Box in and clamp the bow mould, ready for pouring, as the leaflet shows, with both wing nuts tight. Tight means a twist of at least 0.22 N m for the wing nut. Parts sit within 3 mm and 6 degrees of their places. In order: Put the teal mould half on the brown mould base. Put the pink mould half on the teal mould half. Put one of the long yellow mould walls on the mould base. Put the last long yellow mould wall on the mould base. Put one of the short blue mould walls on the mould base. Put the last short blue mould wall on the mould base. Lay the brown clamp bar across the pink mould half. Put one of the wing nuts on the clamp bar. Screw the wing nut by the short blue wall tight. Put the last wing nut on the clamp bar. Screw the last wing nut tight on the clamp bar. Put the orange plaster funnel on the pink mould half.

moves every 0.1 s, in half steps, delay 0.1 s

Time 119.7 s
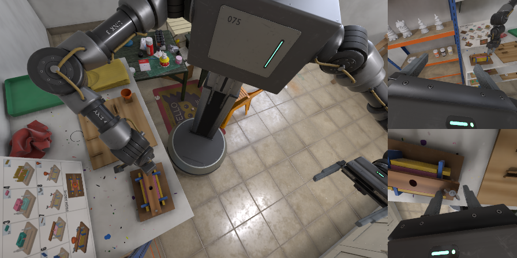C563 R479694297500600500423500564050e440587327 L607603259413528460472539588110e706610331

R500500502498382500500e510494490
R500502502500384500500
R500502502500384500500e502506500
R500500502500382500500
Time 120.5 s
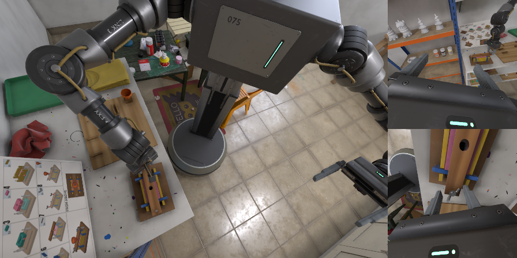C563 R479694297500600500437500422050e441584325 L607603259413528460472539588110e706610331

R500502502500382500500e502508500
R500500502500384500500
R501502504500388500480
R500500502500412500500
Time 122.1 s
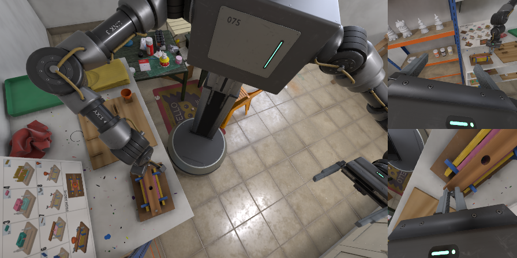C563 R479694297500600500468500405014e439588327 L607603259413528460472539588110e706610331

R503500504500622500500
R503500504500622498500
R503500504500624498500e499524508
R503500504500624500500
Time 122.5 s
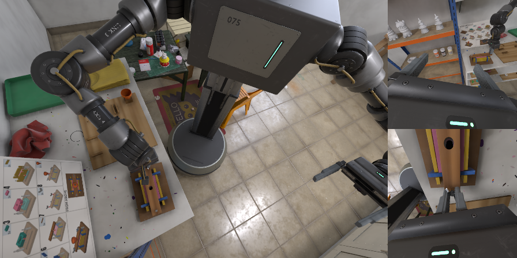C563 R479694297500600500408500461014e437593330 L607603259413528460472539588110e706610331

R503500504500622500500
R503500504500624500500
R503500504500624500500
R503500504500624498500e505520503
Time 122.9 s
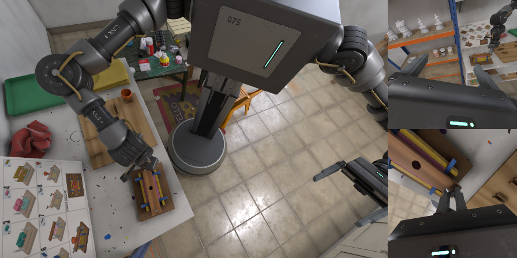C563 R479694297500600500409500541014e437598332 L607603259413528460472539588110e706610331

R503500504500624498500e504506499
R503500504500624500500e505500495
R503500504500624500500e505502495
R503500504500624500500e505496493
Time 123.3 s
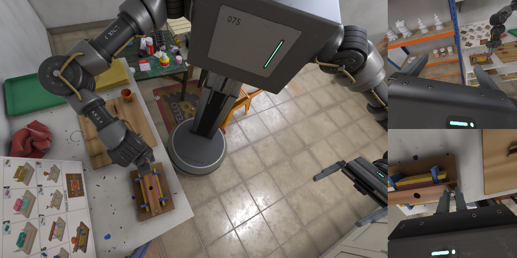C563 R479694297500600500470500595014e437600333 L607603259413528460472539588110e706610331

R503500504500624498500
R503500504500622498500e506504497
R503500504500624498500e504502497
R502500502500622500500
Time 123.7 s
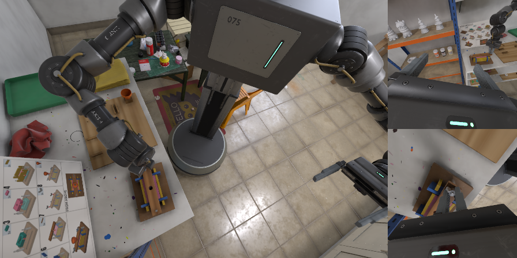C563 R479694297500600500550500586014e436600334 L607603259413528460472539588110e706610331

R502500502500624500500e507498493
R502500502500624500500
R502500502500624498500
R502500502500624498500e503520506
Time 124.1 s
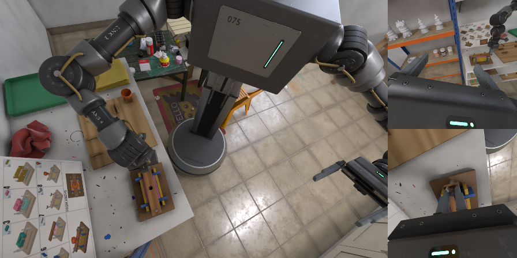C563 R479694297500600500598500521014e437600333 L607603259413528460472539588110e706610331

R502500502500616498500
R502500502500578500500
R502498502500534500500
hold
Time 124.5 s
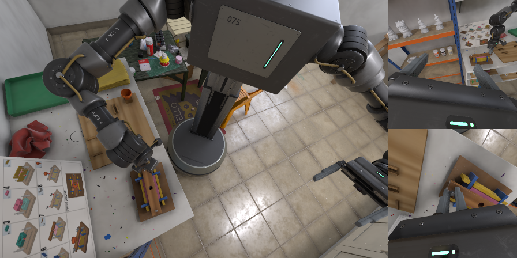C563 R479694297500600500587500451014e437604335 L607603259413528460472539588110e706610331

hold
R502498502498498500536
R502500502498494500500
R502500502500482500500
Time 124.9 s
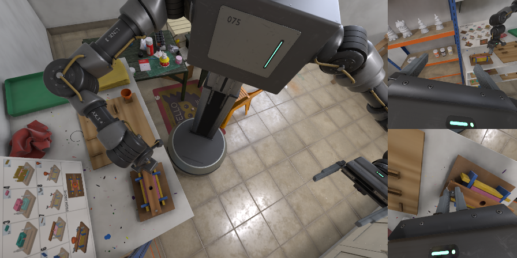C563 R479694297500600500586500448015e437604335 L607603259413528460472539588110e706610331

R501502504500466500500
R499502504500436500500
R499502504500406500500e504480487
R500500502500388500500
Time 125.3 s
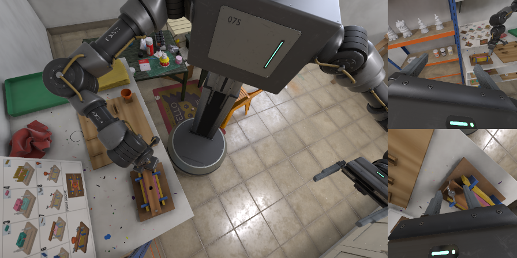C563 R479694297500600500597500477050e436603335 L607603259413528460472539588110e706610331

R500500502500384500500
R501500504500382500500
R501502504500382500500
R500500502498384500500e509476482
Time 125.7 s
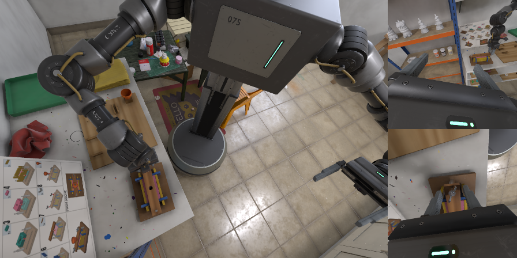C563 R479694297500600500585500553050e437599333 L607603259413528460472539588110e706610331

R500500502498384500500
R500500502498384502500
R501502504500382502500
R501500504500382500500e513476482
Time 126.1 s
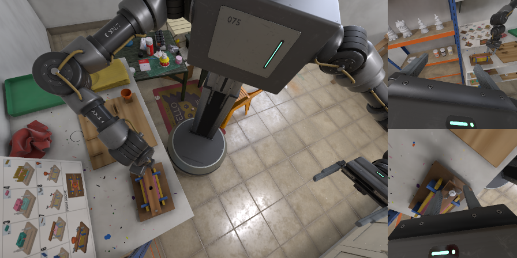C563 R479694296500600499523501597050e437594331 L607603259413528460472539588110e706610331

R501500504500382500500
R500500502500384500500
R503502504500384500500
R500500502500384500500
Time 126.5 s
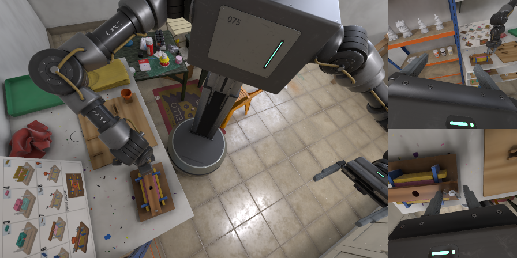C563 R479694297500600500446500584050e439590328 L607603259413528460472539588110e706610331

R500500502500384500500e517474481
R500500502498384500500
R501500504498382500500e509496492
R501500504500382500500
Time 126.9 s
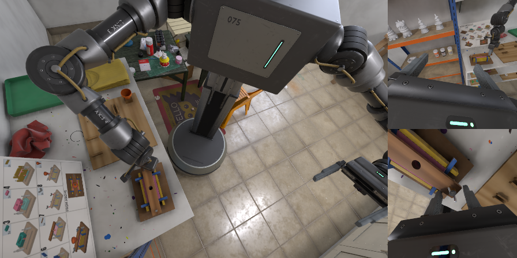C563 R479694297500600500402500522050e441585326 L607603259413528460472539588110e706610331

R498502502500382500500e502506500
R500502502500384500500
R501502504500384500500e502508500
R502500502498384500500
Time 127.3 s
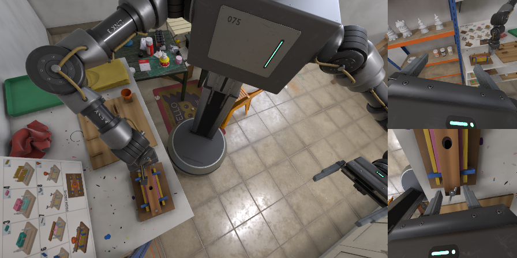C563 R479694297500600500416500445050e441585326 L607603259413528460472539588110e706610331

R500500502498384500500e502510500
R500500502500382500500
R499502504500382500500e502508500
R500500502500382500500
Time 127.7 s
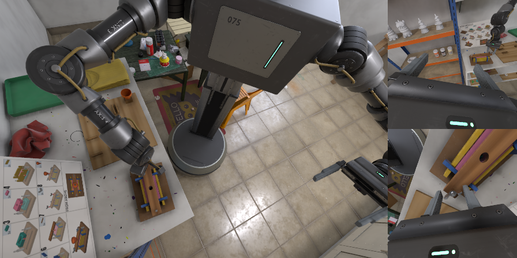C563 R479694297500600500480500402050e441585326 L607603259413528460472539588110e706610331

R501502504500388500480
R500500502500412500500
R500500502500442500460
R500500502498468500464
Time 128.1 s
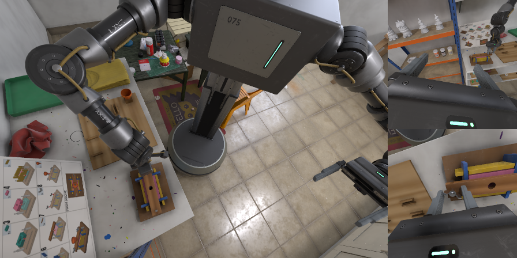C563 R479694297500600500546500411036e442583324 L607603259413528460472539588110e706610331

R500500502498486500500
R500500502
R500500502500510500500
R500500502500550500500
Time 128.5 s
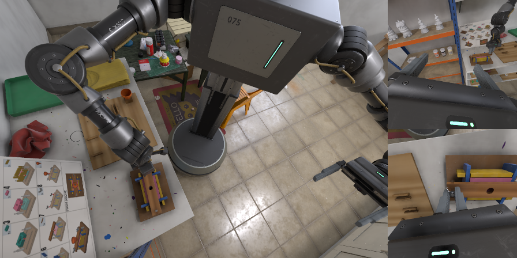C563 R479694297500600500554500416014e442582324 L607603259413528460472539588110e706610331

R500500502500592500500
R500500502500618500500
R500500502500622500500
R500500502500624500500
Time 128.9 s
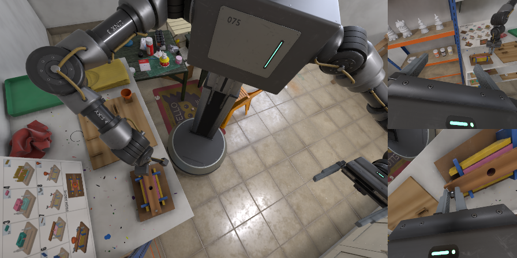C563 R479694297500600500497500400014e440585326 L607603259413528460472539588110e706610331

R501500504500624500500
R501500504500622500500
R501500504500622500500
R501500504500622500500
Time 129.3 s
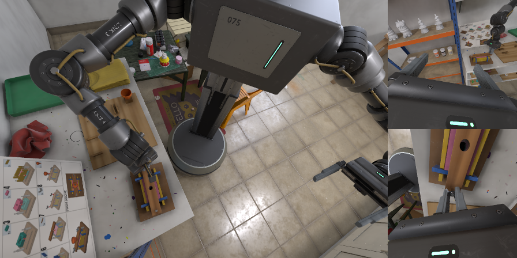C563 R479694296500600500424500435014e438591329 L607603259413528460472539588110e706610331

R501500504500624500500
R503500504500624500500
R503500504500624500500e501520506
R503500504500622498500
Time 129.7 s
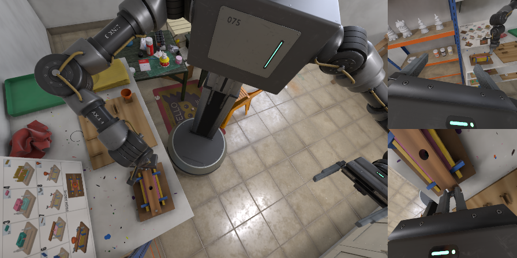C563 R479694296500600500401500513014e437596331 L607603259413528460472539588110e706610331

R503500504500624498500
R503500504500622500500
R503500504500622500500e506510499
R503500504500624500500e505500495
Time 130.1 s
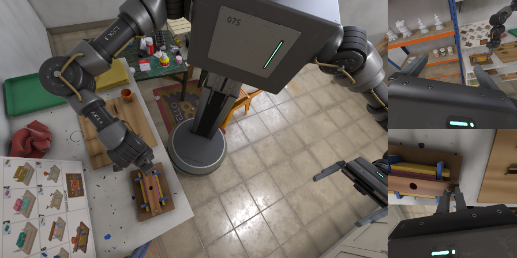C563 R479694296500600500442500582014e437600334 L607603259413528460472539588110e706610331

R503500504500622500500e505500495
R505500503500622500500e505498495
R505500503500622500500
R505500503500622500500e507496493
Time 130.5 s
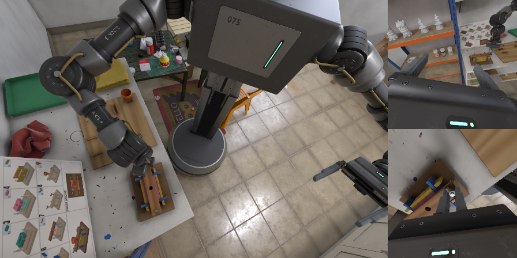C563 R479694297500600500522500598014e437600334 L607603259413528460472539588110e706610331

R505500503500622498500
R504500501500624498500e503498495
R504498501500624498500e503498495
R502498502500624500500
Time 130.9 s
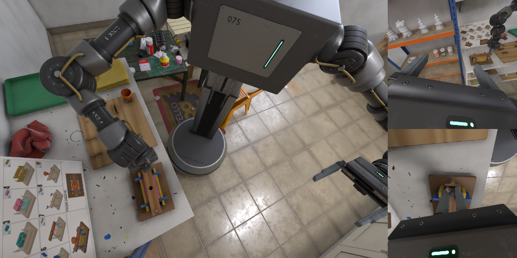C563 R479694297500600500587500550014e437601334 L607603259413528460472539588110e706610331

R502498502500622500500
R502498502500624500500e505518503
R502498502498616500500
R502498502498578500500
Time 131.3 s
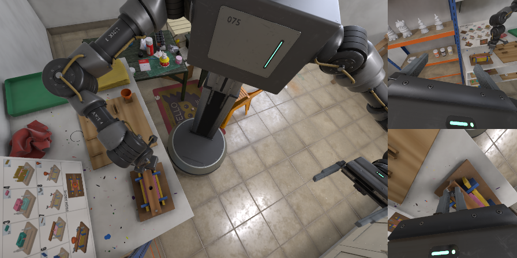C563 R479694297500600500595500470014e437603335 L607603259413528460472539588110e706610331

R502498502498534500500
hold
hold
R502498502500498498536
R502498502500494498500
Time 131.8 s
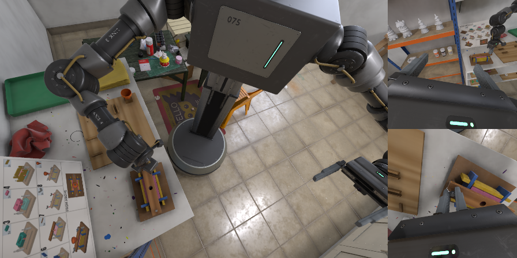C563 R479694297500600500585500448014e437604335 L607603259413528460472539588110e706610331

R502500502500484500500
R501504504500466500500
R501504504500434500500
R498502502498402500500e504480487
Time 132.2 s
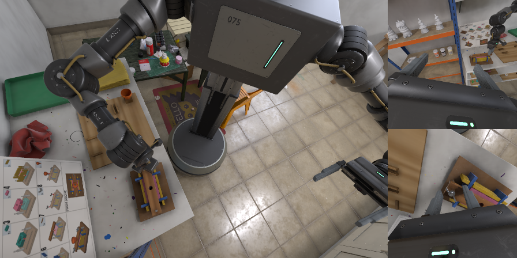C563 R479694297500600500590500457050e437604335 L607603259413528460472539588110e706610331

R498500502498386500500
R500500502500380500500
R501500504500380502500
R501500504500380502500e509476482
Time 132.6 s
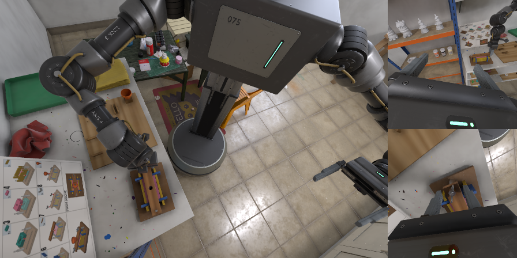C563 R479694296501600500596499527050e437600334 L607603259413528460472539588110e706610331

R500500502498380500500
R500500502500380500500
R501500504500380500500
R503500504500380500500e515476479
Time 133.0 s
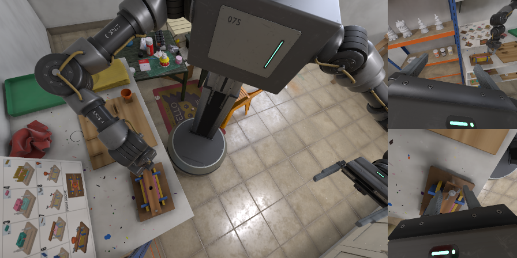C563 R479694297500600500547500588050e437596331 L607603259413528460472539588110e706610331

R501500504500380500500
R500500502498380500500
R500500502498380500500
R500502502500384500480
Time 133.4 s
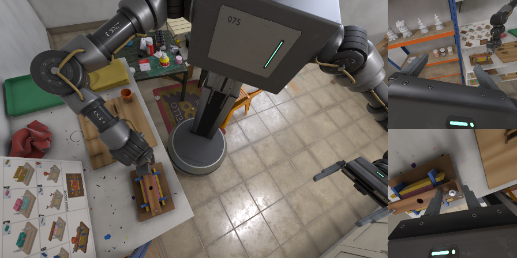C563 R479694297500600500469500595050e438591329 L607603259413528460472539588110e706610331

R500500502500410500500e517480481
R501502504500440500462
R501500504500468500500
R501502504500486500500
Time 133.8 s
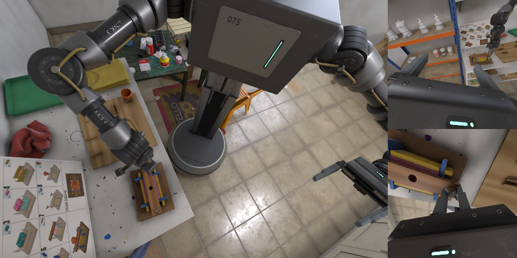C563 R479694296500600500419500558017e440587327 L607603259413528460472539588110e706610331

hold
R502500502500510500500
R502500502500544500500
R502500502500582500500
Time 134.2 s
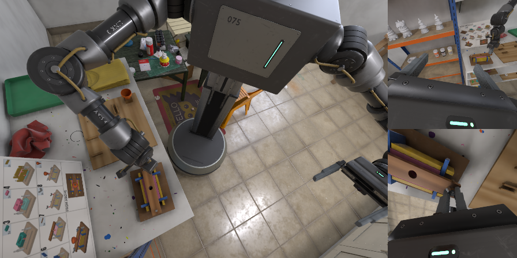C563 R479694297500600500416500554014e440587327 L607603259413528460472539588110e706610331

R502500502500606500500
R500500502500612500500
R500500502500612500500e499520506
R500500502500612500500
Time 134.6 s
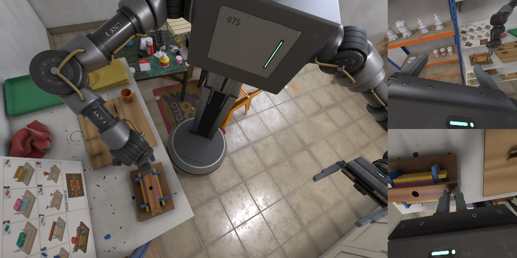C563 R479694297500600500463500593014e438591329 L607603259413528460472539588110e706610331

R500500502500610500500
R500500502500610500500
R501500504500612500500
R501500504500608500500e503522506
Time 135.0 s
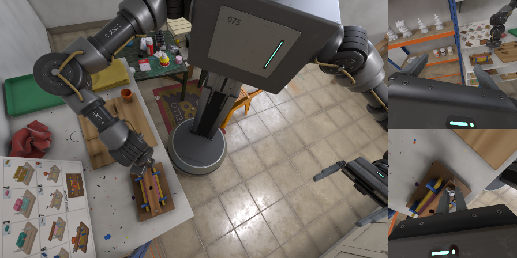C563 R479694297500600500536500593014e437595331 L607603259413528460472539588110e706610331

R503500504500586500500
R503500504500560500500
R503500504500532500500
hold
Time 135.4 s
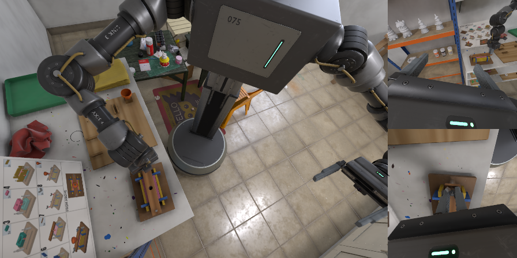C563 R479694297500600500582500558015e437599333 L607603259413528460472539588110e706610331

hold
hold
R503500504500502498526
hold
hold
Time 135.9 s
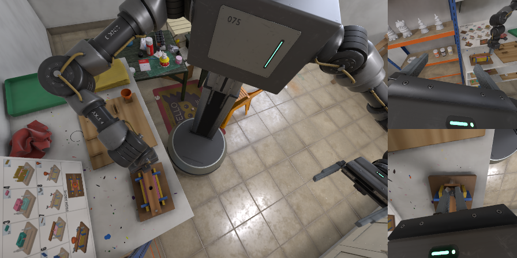C563 R479694297500600500585500553015e437599333 L607603259413528460472539588110e706610331

R503500504500502500500
hold
hold
hold
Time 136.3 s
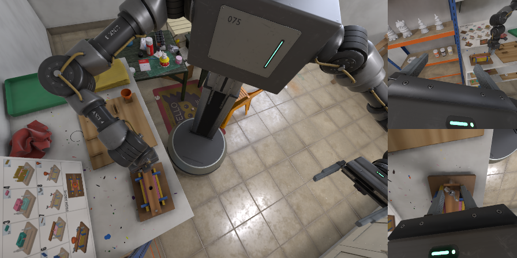C563 R479694297500600500585500552041e437599333 L607603259413528460472539588110e706610331

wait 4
R499500504
hold
hold
hold
R500490502
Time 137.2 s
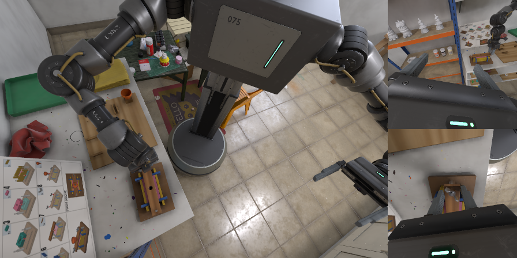C563 R479694297500600500585500552041e437599333 L607603259413528460472539588110e706610331

R500478502500500500503
R495464507e495474495
R487460516500500500496e486462500
R463468535500502500500e467466522
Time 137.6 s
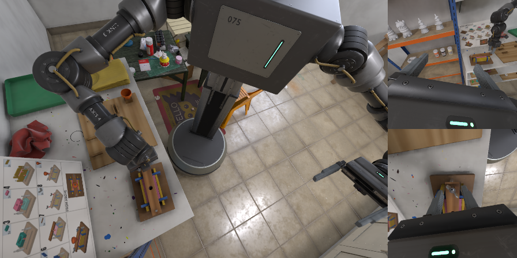C563 R478689297500600500585500552044e436597333 L607603259413528460472539588110e706610331

R440484555500504500495e450482549
R419502573500506500500e437492572
R408512581500506500500
R405518583500506500500
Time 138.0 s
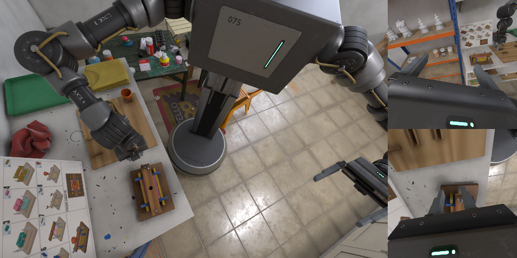C563 R466687308500600500587500550039e426591342 L607603259413528460472539588110e706610331

R406518581
R408520581500504500500
R406520581500506500503
R407520583500506500500e465488593
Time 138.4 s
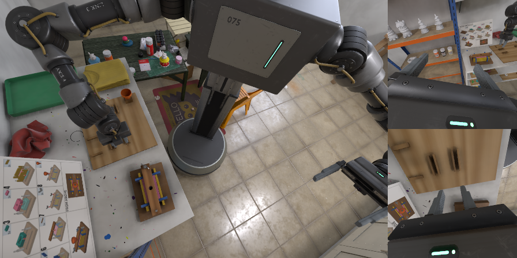C563 R448690323500600500588500547039e414591362 L607603259413528460472539588110e706610331

R406520581500506500497
R406520581500506500500
R407520583500506500493
R408518581500506500500
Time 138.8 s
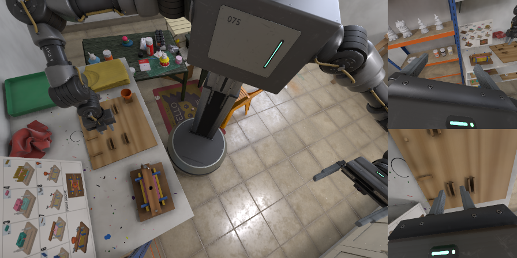C563 R429694339500600500590500544035e407589383 L607603259413528460472539588110e706610331

R408520581500506500500
R406520579498506500500
R408520581498506502500
R410520578500506502503
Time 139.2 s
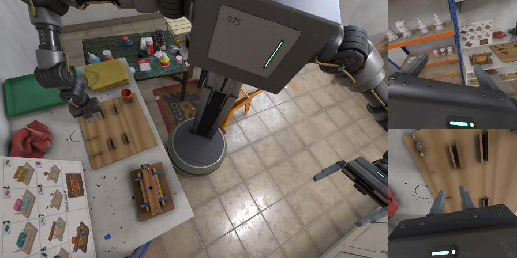C563 R411698354501600500592500540035e406586400 L607603259413528460472539588110e706610331

R417518573
R429516561500504500500
R444512550498504500495
R463508535
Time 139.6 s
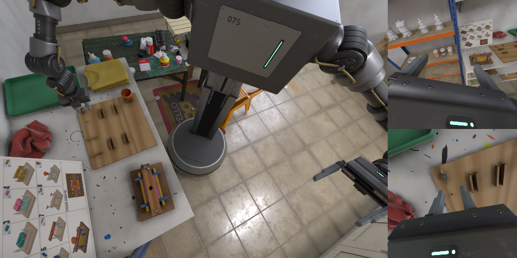C563 R396701367500600500593500537038e406585409 L607603259413528460472539588110e706610331

R479504522
R491502510
R495502505
hold
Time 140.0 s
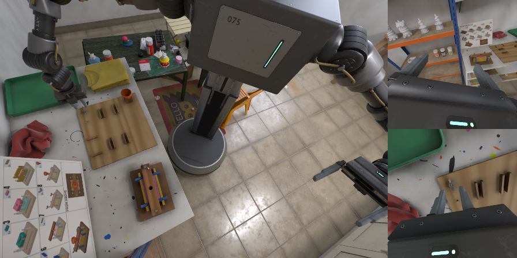C563 R391701371500600499593500537033e406584411 L607603259413528460472539588110e706610331

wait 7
R502502502
hold
hold
R500502502
hold
R500502502500498500500
R500502502502492500500
